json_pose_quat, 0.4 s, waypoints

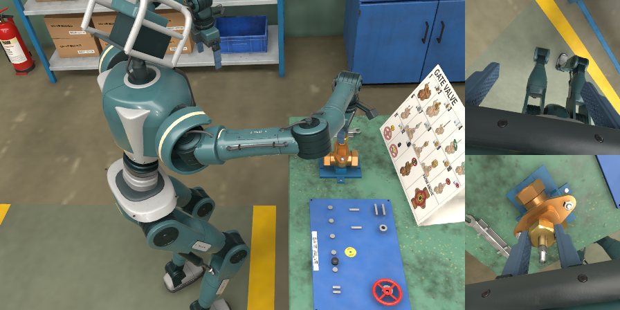R 520 -291 142, 0 0 -100, -85 -53 0, 32. L 313 160 287, 0 0 -100, 0 -100 0, 110. Base. Camera -250 -1054 1196, 31 62 -72, 84 -53 -9
{"right": {"position": [0.520, -0.291, 0.142], "rotation": [0.001, -0.873, 0.487, 0.001], "gripper": 0.032}, "left": {"position": [0.313, 0.160, 0.287], "rotation": [0.001, -1.000, -0.001, -0.001], "gripper": 0.110}, "base": [0.000, 0.000, 0.000]}

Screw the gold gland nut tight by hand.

{"right": {"position": [0.520, -0.290, 0.142], "rotation": [0.001, -0.585, 0.811, 0.000], "gripper": 0.024}, "left": {"position": [0.314, 0.161, 0.287]}}
